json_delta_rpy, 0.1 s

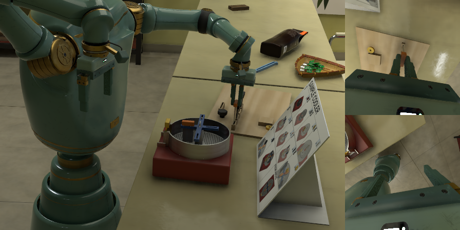R 279 -338 310, 0 0 -100, 0 -100 0, 110. L 487 269 111, 0 0 -100, -99 -14 0, 12. Base. Camera 958 -1521 897, -33 84 -42, 92 39 5

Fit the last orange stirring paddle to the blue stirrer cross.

{"left": {"position": {"x": 0.2, "y": 0.1, "z": 0.9}, "grip": 0.00}}
